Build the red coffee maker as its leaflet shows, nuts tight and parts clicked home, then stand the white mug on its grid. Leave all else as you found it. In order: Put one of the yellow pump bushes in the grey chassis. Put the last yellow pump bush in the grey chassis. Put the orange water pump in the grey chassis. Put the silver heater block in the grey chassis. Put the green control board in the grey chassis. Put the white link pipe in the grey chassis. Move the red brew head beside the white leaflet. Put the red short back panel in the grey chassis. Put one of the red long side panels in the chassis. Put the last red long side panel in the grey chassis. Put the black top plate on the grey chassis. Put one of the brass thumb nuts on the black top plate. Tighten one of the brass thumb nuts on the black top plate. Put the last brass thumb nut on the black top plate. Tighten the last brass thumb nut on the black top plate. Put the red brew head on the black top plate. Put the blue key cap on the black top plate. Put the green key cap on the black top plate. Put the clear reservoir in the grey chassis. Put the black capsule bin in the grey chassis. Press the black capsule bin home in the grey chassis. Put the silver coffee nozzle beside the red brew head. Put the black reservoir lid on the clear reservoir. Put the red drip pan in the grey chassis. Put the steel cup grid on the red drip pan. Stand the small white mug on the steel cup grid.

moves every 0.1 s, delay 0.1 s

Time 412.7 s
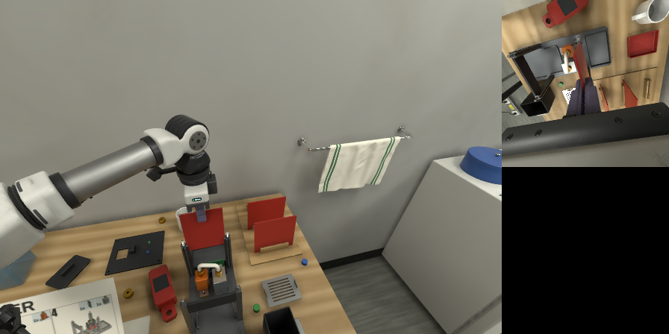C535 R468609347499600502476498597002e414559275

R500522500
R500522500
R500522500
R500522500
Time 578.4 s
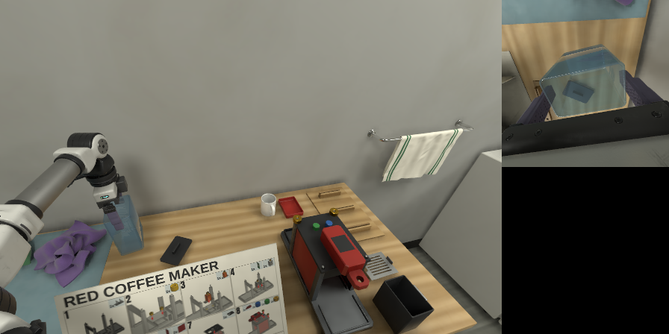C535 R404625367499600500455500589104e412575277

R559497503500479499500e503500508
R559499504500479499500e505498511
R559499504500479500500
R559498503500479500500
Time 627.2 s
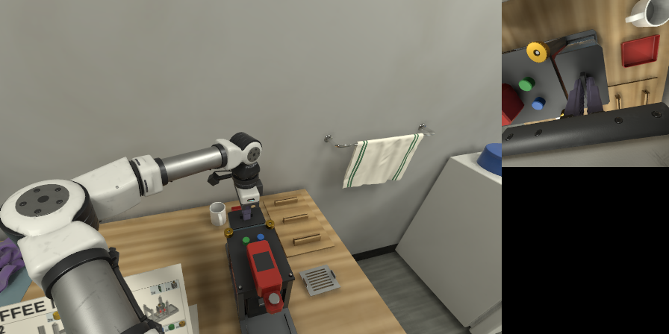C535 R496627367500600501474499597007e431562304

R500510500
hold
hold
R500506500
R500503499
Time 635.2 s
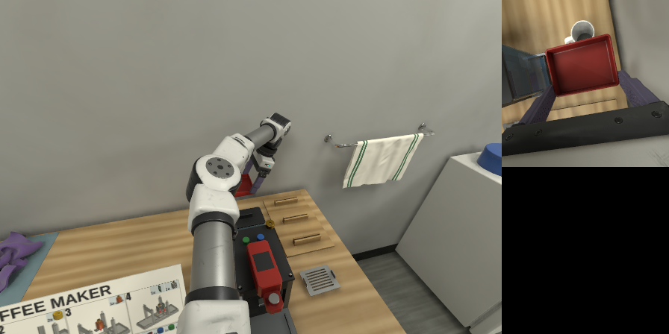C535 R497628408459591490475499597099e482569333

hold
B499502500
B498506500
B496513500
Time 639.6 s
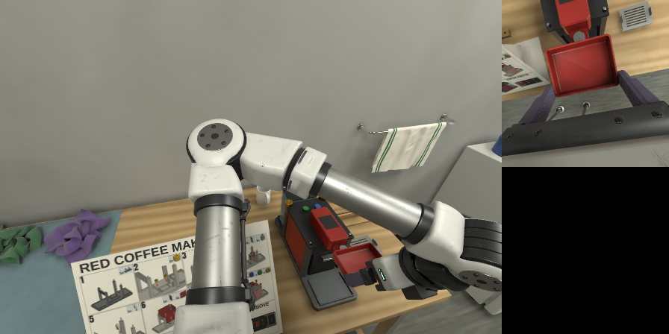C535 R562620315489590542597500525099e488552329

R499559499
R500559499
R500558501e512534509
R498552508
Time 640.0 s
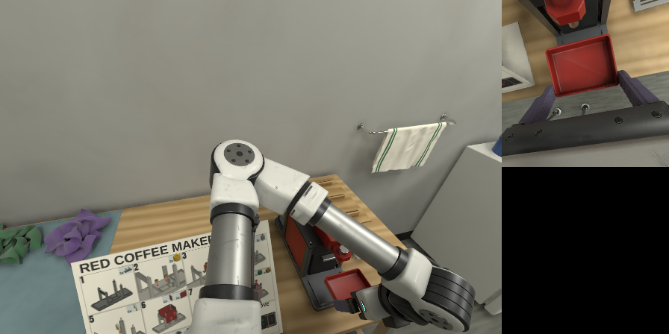C535 R562643314489590542597500525099e493561332

R496542515
R494525522
R493510527
R493503525
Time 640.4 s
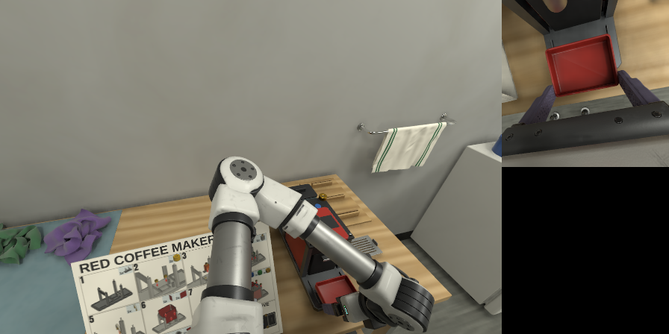C535 R560658324489590542597500525099e490571334

R495501519
R497500511
R499500504
hold
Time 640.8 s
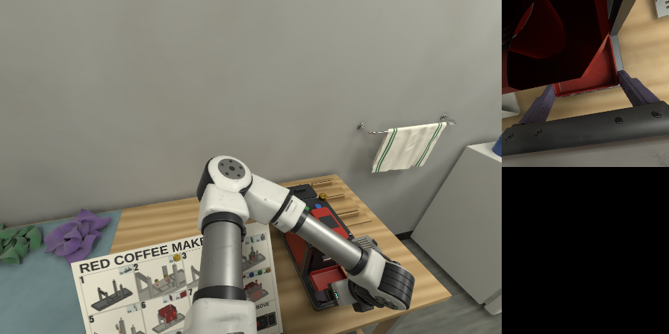C535 R558658329490590542597500525099e487570334

hold
hold
hold
R500500499
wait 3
R501500501
R502501502
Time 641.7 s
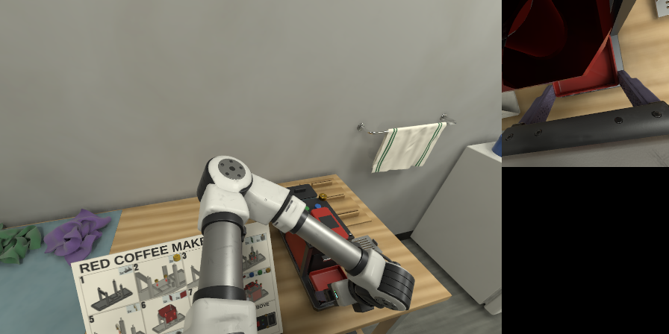C535 R558659329489590542597500525099e487570334

R502503502
R501504501
hold
hold
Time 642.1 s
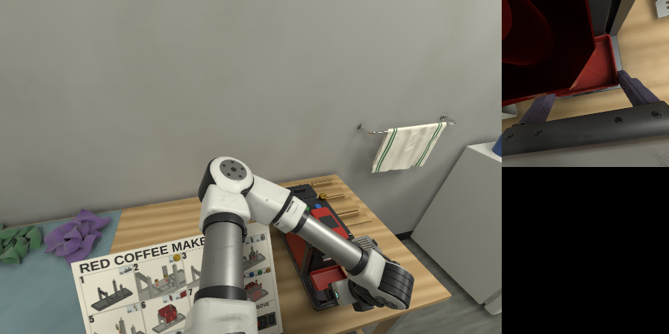C535 R559660329489590542597500525099e487571334

hold
R500501500
R500503500
R500506500
R500507500
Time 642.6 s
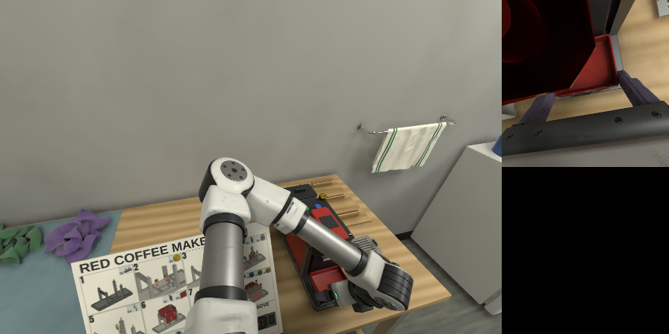C535 R559661329490590542597500525099e488572334

hold
R499501500
hold
R500500500
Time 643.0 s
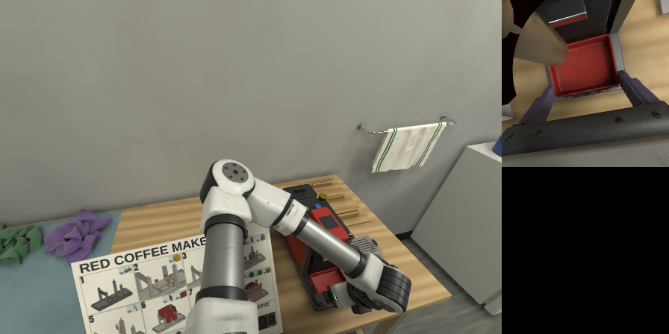C535 R559662329489590542597500525099e488573334

hold
R500502499
R500504499
hold
hold
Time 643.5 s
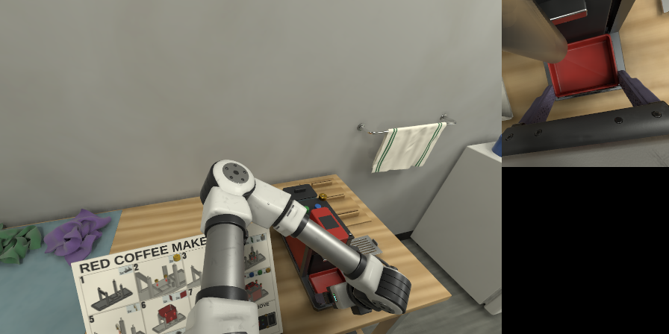C535 R559663329490590542597499525099e488573334

R500502500499500500511
hold
hold
hold
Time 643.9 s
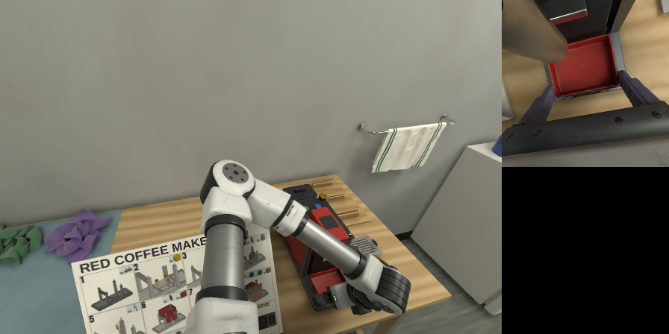C535 R559663329490590542597499525103e488573334

hold
hold
R501492496
R503478489
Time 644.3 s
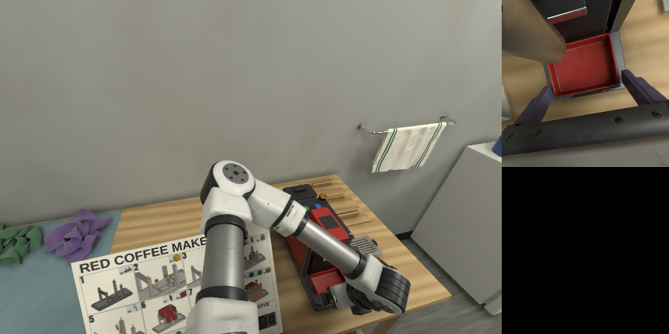C535 R559662329490590541597499525110e488573334

R511468490501500500500
R522467501503500501500
R535475514503500501500
R546487523504500501500
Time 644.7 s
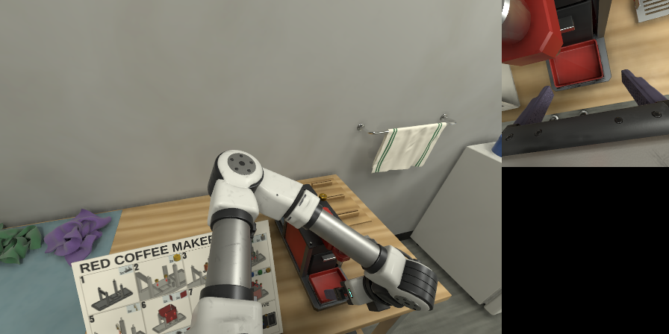C535 R566650328489589544597499525110e492567333

R550495531505499501500
R547499538505499501500
R540499545505500501500
R532499551505500501500
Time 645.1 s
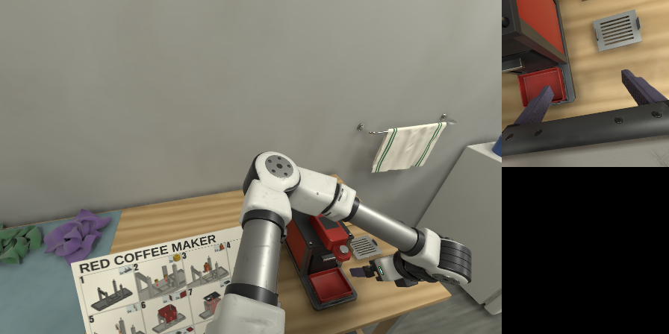C535 R588648345487586550596500527110e512568332

R525501553505500501500
R519504552504500501500
R513509543504500500500
R508516530503500500500
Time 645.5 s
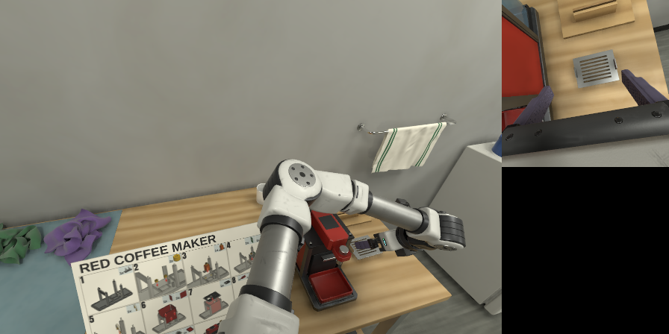C535 R597649365485583554596500527110e520572331

R504516518502500500500
R501509507
hold
hold
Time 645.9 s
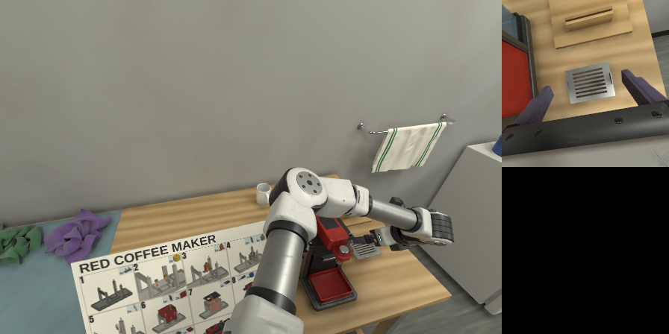C535 R598653370484582555596500528110e522575331

R500500501
R501507501
R501518500
R500524500e505516500
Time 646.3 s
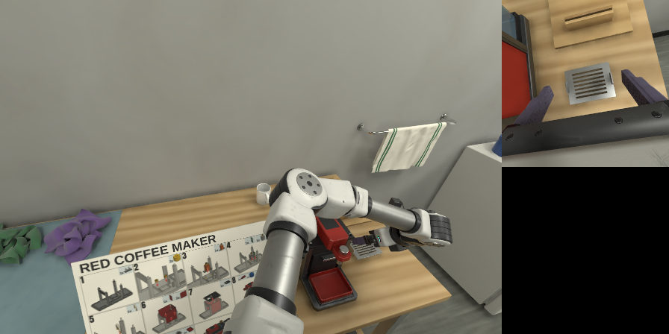C535 R598655370485582556596499527110e522576331

R500524500501500500500e504517500
R501521501
R501517500
R500512500
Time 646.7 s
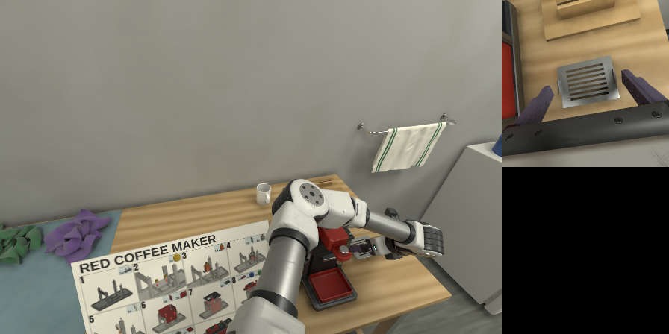C535 R598666370484581556596499528110e524583331

hold
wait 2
R500500500
R500500500500500500460
R500500500500500500460
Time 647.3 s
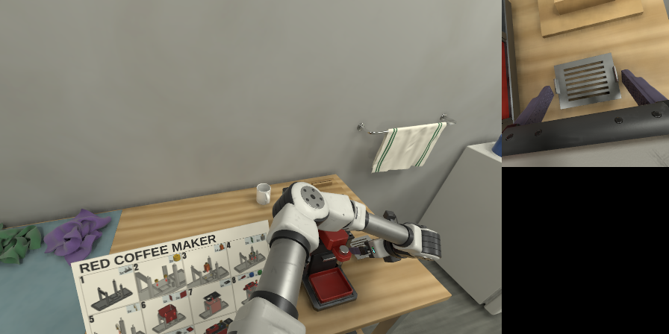C535 R598667370485581556596499527110e524584331

R500500500500500500460
R500500500500500500460
R500500500500500500490
R500500500500500500490
R500499500500500500490
R500492500
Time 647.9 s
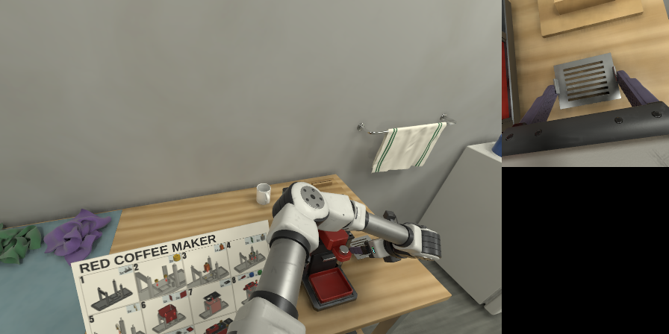C535 R598667370485581556596499527097e524584331

R500484500
R500477500
R501476500
R500484500
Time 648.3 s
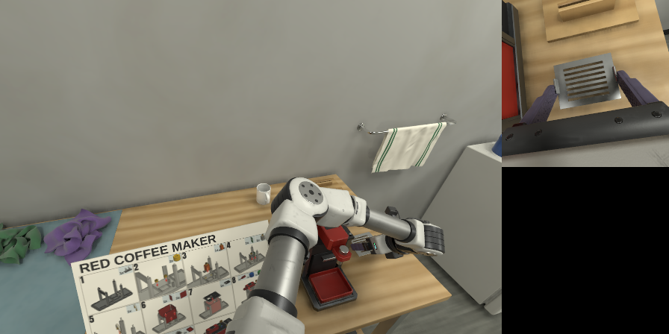C535 R598660370485581556596499527097e523579331

hold
R500499500
hold
hold
hold
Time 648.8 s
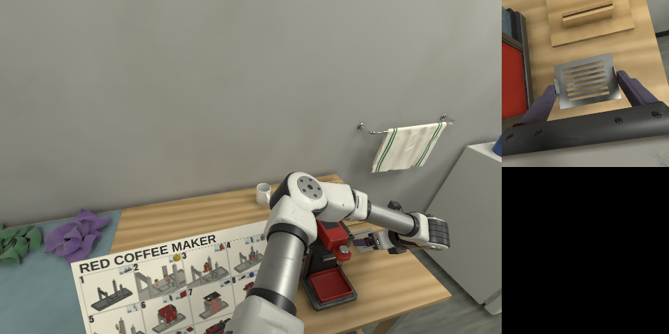C535 R598657370485581556596499527097e522578331

R497489489
R494479475
R489480459
R485489447
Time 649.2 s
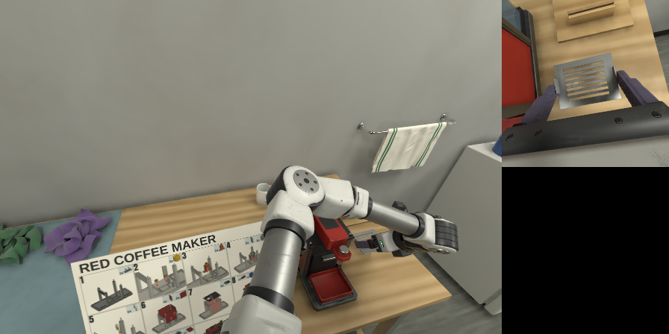C535 R596651360485581556596499527097e519572331

R479494443499501501500
R473495445
R465496449e482493503
R458497454
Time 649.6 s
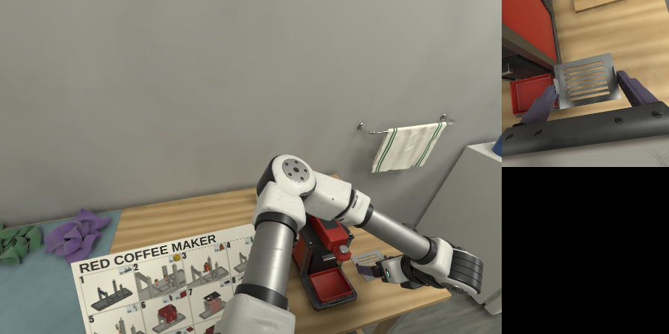C535 R587649339486581556597499526097e516568332

R452498460500500501500
R450500467
R457510481
R468519496499500500500
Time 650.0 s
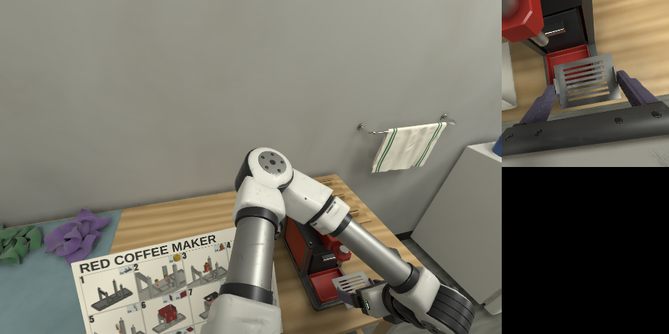C535 R567649323486581557597499525097e505565333

R480517513
R488509525
R493503526
R495501520
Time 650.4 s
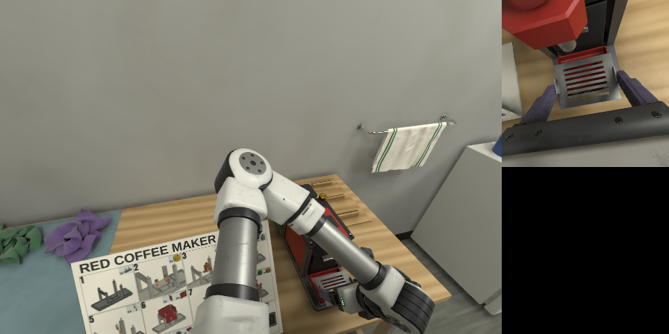C535 R559655330486582556597499525097e496566333

R497501512
hold
hold
hold
R500504499
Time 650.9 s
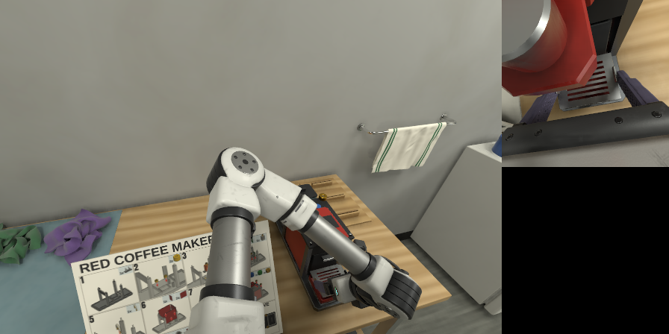C535 R558655334486582556597499525097e492565333

R500508499
R500508500
R500506500
R500504500
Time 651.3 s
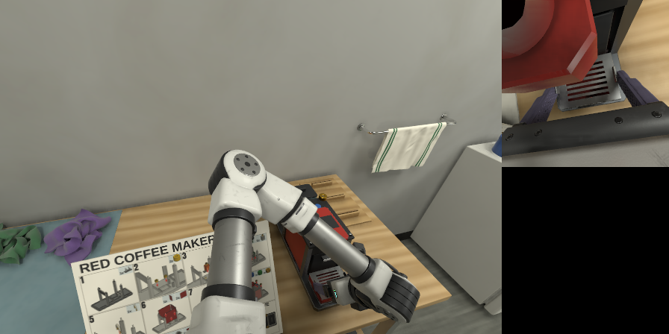C535 R558658334486582556597499525097e493567333

hold
hold
hold
R500501500
R500502500
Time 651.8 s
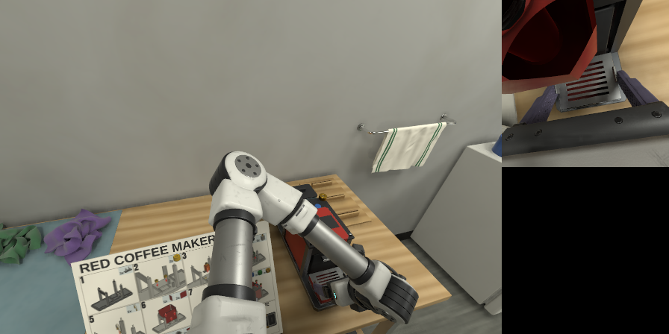C535 R558659334486582556597499525097e493568334

hold
hold
R500502500499500500513
hold
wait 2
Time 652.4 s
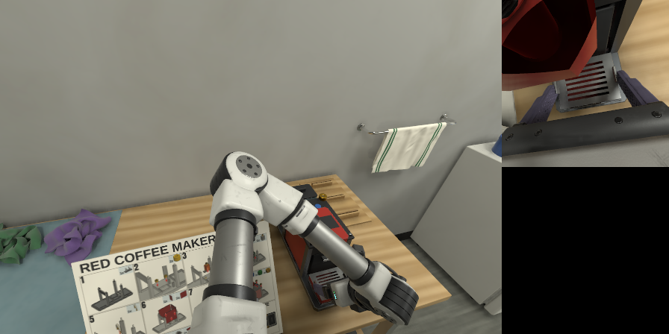C535 R558659334486581557597499525097e494568334

hold
hold
R501492495
R503479487
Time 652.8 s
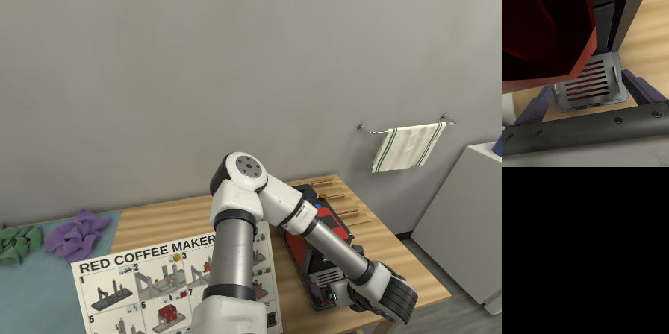C535 R558659334486582556597499525110e494568334

R504463486e498482496
R502450492
R501443498
R500440500e485468488
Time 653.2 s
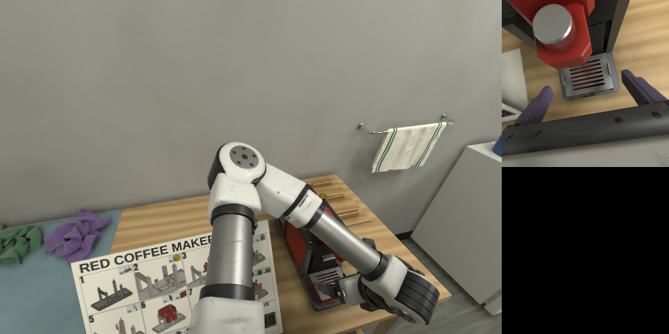C535 R559644330486582556597499525110e492560332

R500440501e482485493
R499440503e482489493
R494450515501501501500e477487491
R486467533502502501500
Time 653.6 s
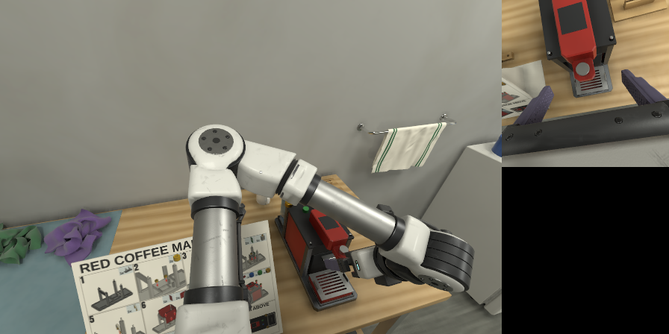C535 R559615330486582556597499525110e481549327

R480485547502504501500
R477499554503505501500
R476506556504506501500e461522497
R476507556504507500500e463530498
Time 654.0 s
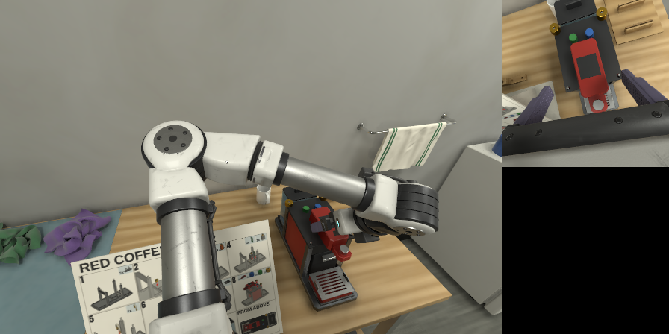C535 R551610347488580559598500520110e469549324

R476508556504507500500e467523494
R476508556504506500500e473515492
R476508556504506500500e477513492
R476508556504507500500e481513493
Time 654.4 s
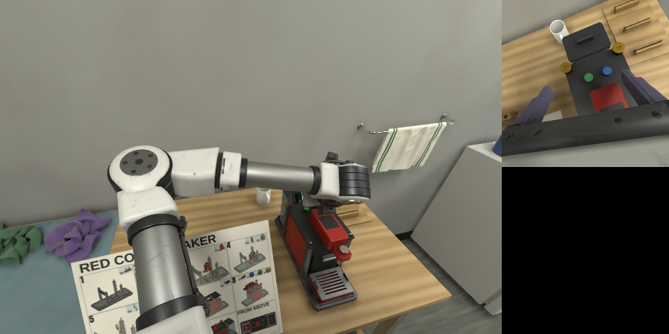C535 R540613372493577564599500510110e455559321

R476508556504507500500e484513494
R476507556504507500500e487514496
R477507556504507500500e491515498
R477508556504507500500
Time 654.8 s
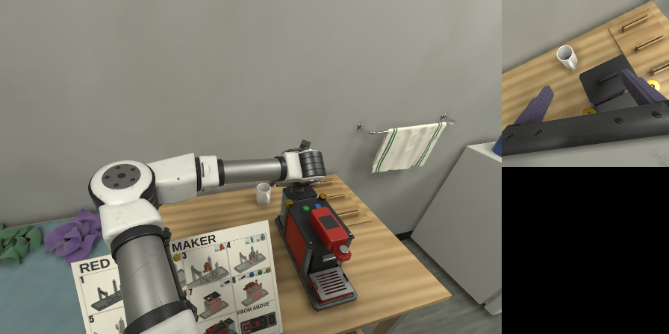C535 R530616396499573568600501500110e448565319

R476508556504506500500
R476507556504506500500
R479514552504506499500
R481525547503505499500
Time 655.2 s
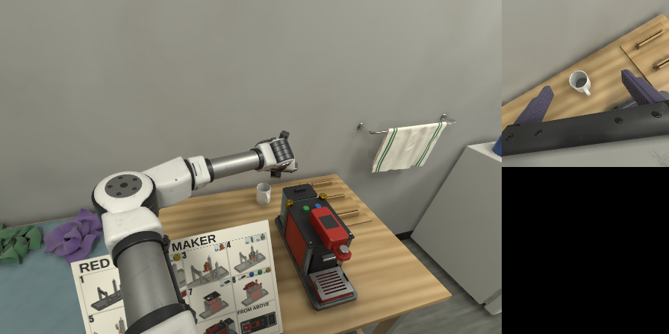C535 R519619420506570571600501491110e447570320

R486537534502503500500
R494545517
R499546504
R501540500
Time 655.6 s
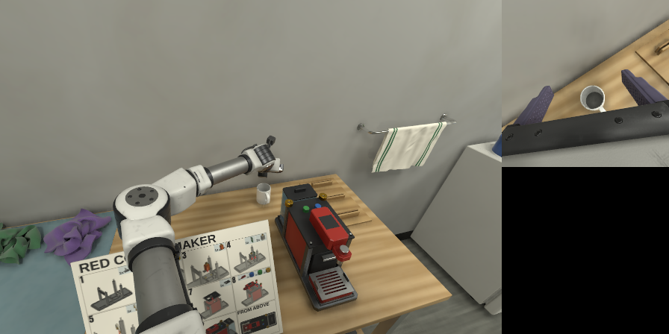C535 R513633434509568573599501486110e450580323

R501527500
R501512500
hold
hold
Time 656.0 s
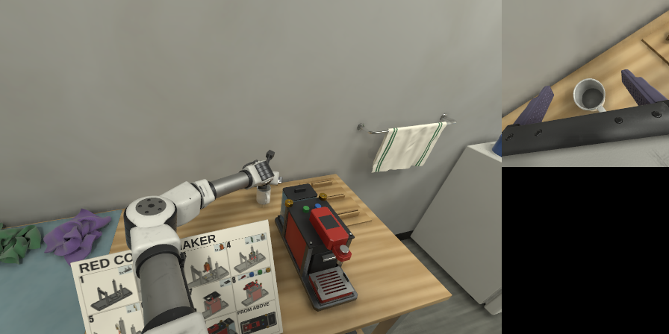C535 R513645435509568573599501486110e451587323

Re500497500
hold
Re508468503
R499500500e513453504
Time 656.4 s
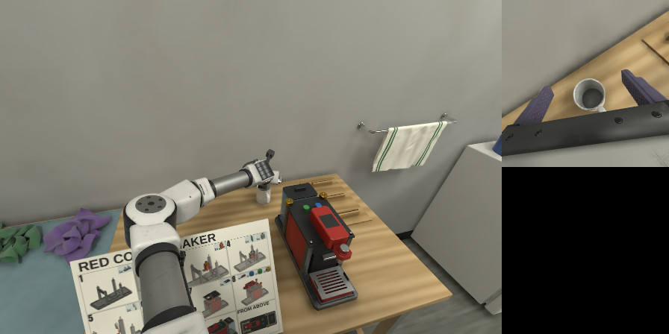C535 R513644435509568573599501486110e451585323

Re515461504
Re516469503
Re518469502
Re520471502
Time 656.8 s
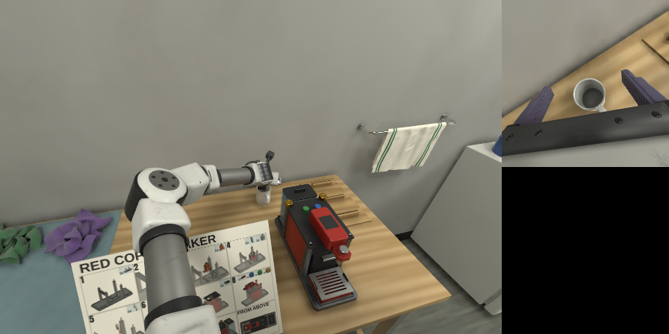C535 R513645435510567573599501486110e460566326

R499499499e516479501
Re507490500
hold
hold
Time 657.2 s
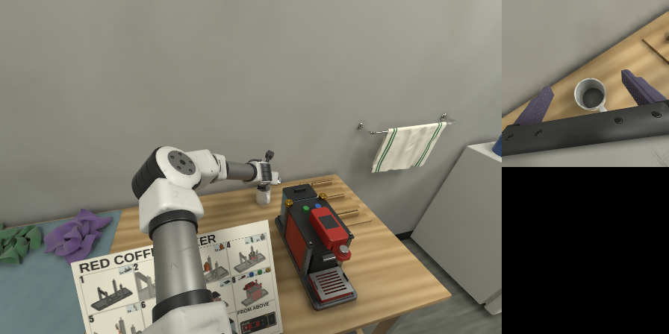C535 R513645434510568573599501486110e464561326

hold
R500500500500500500472
hold
hold
hold
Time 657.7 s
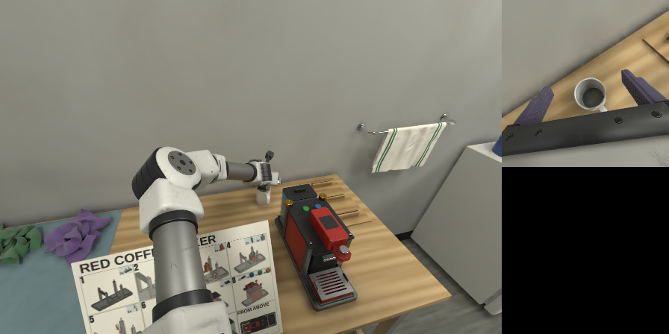C535 R513645434510568573599501486101e464561326

hold
hold
hold
R501510500e496513502
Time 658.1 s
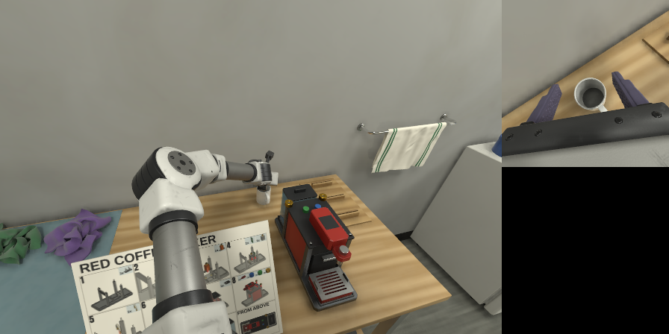C535 R513645434510568573599501486082e464561326

R501524501e493528504
R500532501
R501530501
R501524500
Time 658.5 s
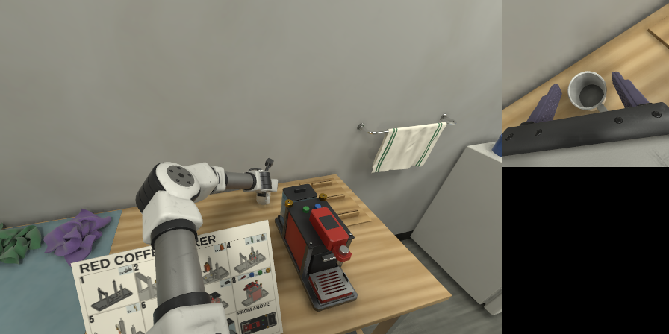C535 R513655435510568573599501486082e462570327

R501519500500500499500
R500512500
R500505500
hold
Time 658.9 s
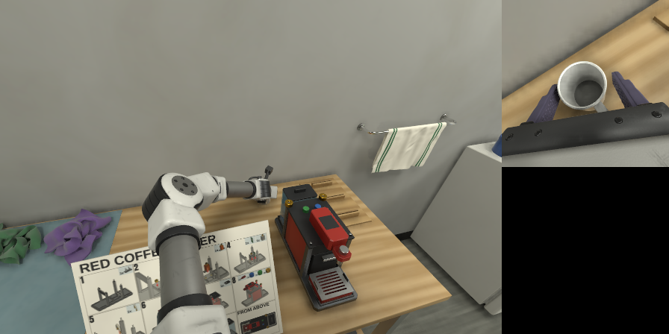C535 R513662435510568573599500486082e462577328

hold
R500500500500500500460
R500500500500500500460
R500500500500500500460
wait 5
R500500500500500500460
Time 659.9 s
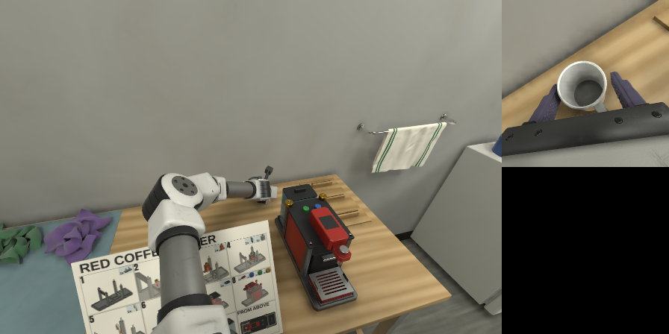C535 R513662435510568573599500486071e462577328

R500500500500500500490
R500498500500500500490
R500491500500500500490
R500482500
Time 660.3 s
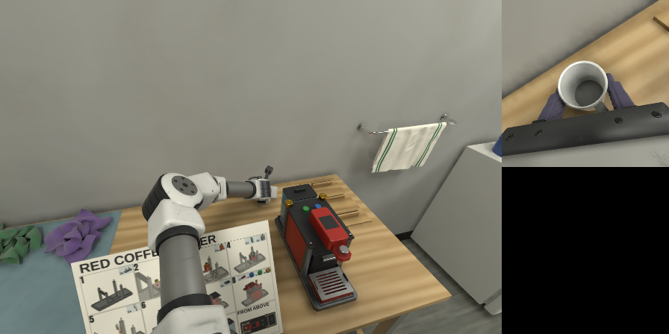C535 R513662435510568573599500486059e462577328

R500476500
R500477500e496486496
R500487500e496496498
hold
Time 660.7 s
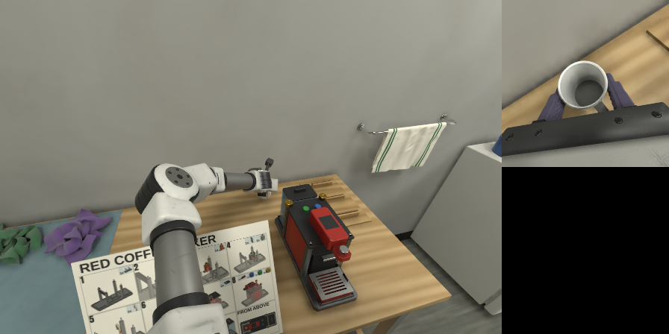C535 R513652435510568573599500486059e461570327

hold
hold
R500482500
R500463500e495480494
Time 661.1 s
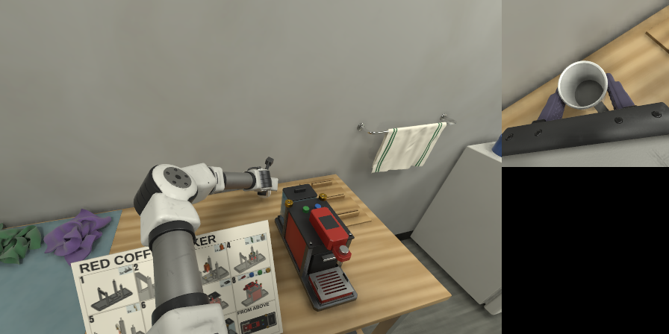C535 R513652435510568573599500486059e461571327

R500449500500499500500e493477492
R500445499500498500500e494475491
R501441497500497500500e493477490
R504442492500497500500e490483489
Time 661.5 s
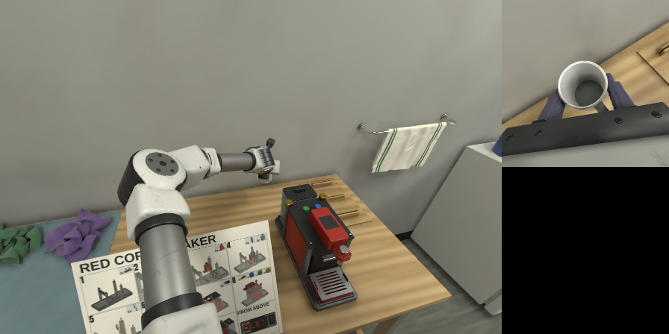C535 R513626434508568573599500489059e457558322

R508447481500496500500e485492489
R513456469500496500500e482498490
R517469458500496500500e484497490
R521481451500496500500e487500492
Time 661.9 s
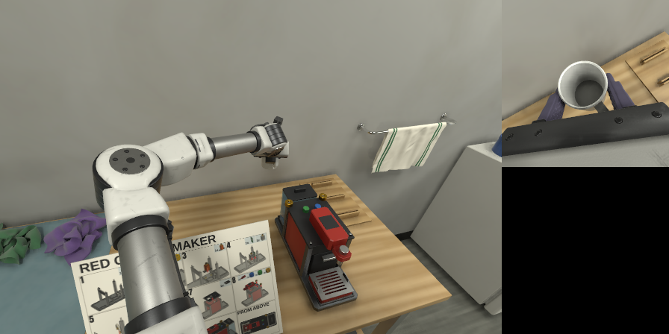C535 R517608424504568574600500494059e452556319

R524490447500496500500e491501494
R524496445500496500500e494508499
R524497444500496500500e498505501
R523497445500496500500e504495501
